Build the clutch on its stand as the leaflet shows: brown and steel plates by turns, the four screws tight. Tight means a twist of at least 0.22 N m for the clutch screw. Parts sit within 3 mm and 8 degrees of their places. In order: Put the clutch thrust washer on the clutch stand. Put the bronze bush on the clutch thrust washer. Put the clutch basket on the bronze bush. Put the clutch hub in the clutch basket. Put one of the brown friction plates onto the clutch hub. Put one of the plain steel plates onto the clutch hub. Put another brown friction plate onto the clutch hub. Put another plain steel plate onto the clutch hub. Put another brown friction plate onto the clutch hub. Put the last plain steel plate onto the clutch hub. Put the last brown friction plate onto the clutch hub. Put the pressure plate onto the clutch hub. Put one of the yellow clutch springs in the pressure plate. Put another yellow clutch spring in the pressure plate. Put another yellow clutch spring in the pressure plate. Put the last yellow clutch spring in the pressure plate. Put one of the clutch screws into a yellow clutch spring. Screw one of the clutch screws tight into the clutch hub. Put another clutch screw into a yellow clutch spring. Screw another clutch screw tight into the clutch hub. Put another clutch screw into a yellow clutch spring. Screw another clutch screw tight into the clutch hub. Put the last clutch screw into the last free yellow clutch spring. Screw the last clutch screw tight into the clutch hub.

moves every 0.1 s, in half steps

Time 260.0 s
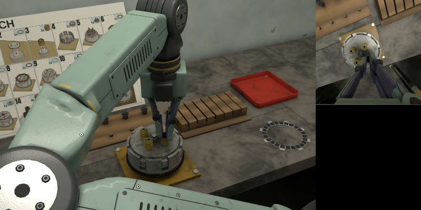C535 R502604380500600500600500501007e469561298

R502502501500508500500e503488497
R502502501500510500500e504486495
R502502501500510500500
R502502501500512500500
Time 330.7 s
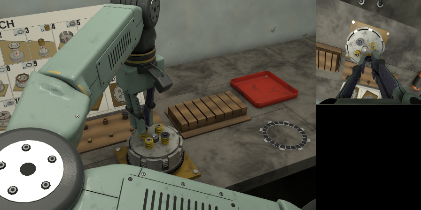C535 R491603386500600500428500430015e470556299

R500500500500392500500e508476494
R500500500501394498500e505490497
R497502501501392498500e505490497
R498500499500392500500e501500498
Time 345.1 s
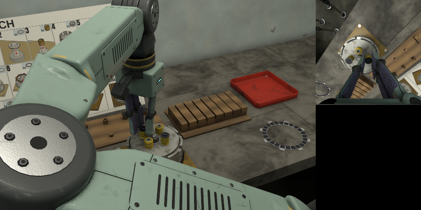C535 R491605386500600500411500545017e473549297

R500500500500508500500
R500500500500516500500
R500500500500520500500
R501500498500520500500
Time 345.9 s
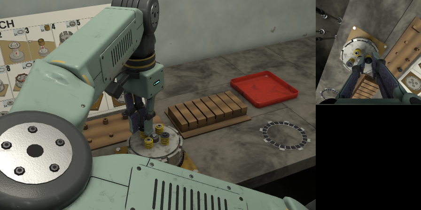C535 R491605386500600501422500563017e472551297

R500500500500500500500
hold
hold
hold
hold
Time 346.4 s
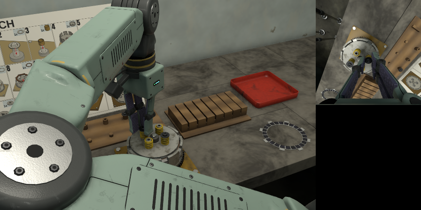C535 R491605386500600501422500563017e472551297

R500500500500502500500
R500500500500506500500
R500500500500510500500
R500500500500510500500
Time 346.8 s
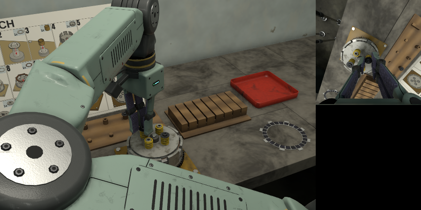C535 R491605386500600501425500566017e472551297

R500500500500510500500
R500500500500512500500
R498500499500510500500
R498500499500510500500
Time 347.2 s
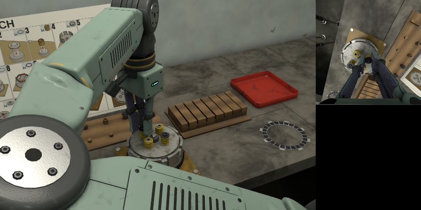C535 R491605386500600501430500571017e472552297

R498500499500510500500
R500500500500510500500
R500500500499510502500
R500500500499510502500
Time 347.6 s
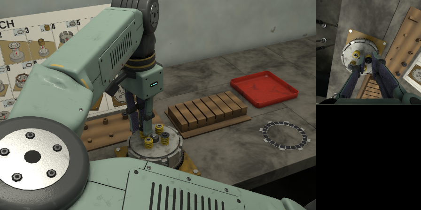C535 R491605386500600501435500576017e472553298

R498500499500508500500
R498500499500506500500
R498500499500506500500
R500500500500506500500
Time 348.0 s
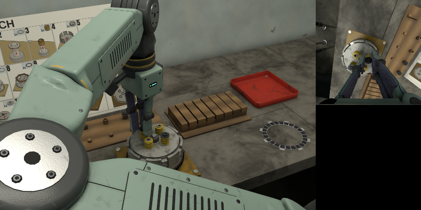C535 R491605386500600501438500578017e471553298

R498500499500506500500
R499500497500506500500
R498500499500506500500
hold
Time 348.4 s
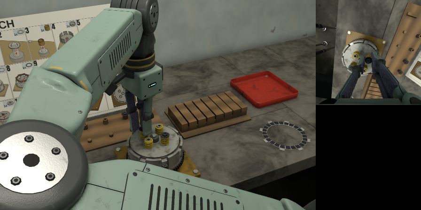C535 R491605386501600501441500580017e471554298

R498500499499504502500
hold
hold
R498498499500502500500
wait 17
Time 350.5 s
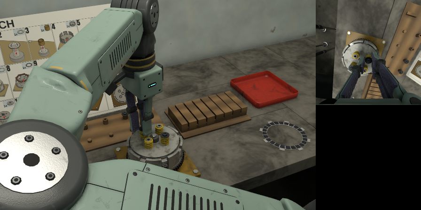C535 R491605386500600501441500581017e471554298

R498498499500502500514
R498498499500502500505
hold
hold
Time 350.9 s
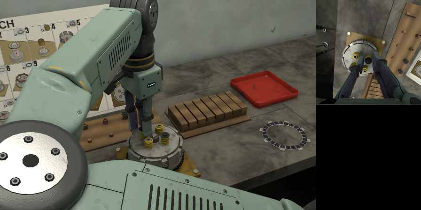C535 R490605386500600501442500581022e471554298

hold
hold
R502496501
R502490501
R500482500
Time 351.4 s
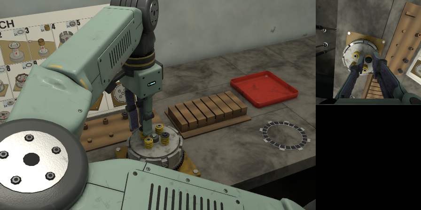C535 R491604386500600501442500582022e471553298

R499478504500502500500
R494478517500504500500
R489482532499506502503
R480488552499510502503
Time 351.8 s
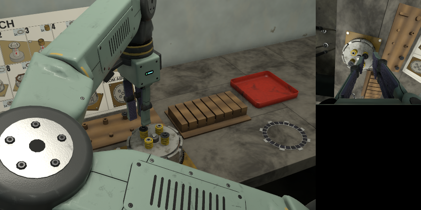C535 R489600389500600501444500583023e472551301

R475496568500516500497
R474506576500516500500
R474514578499516502495
R474526576499516502500e505526571
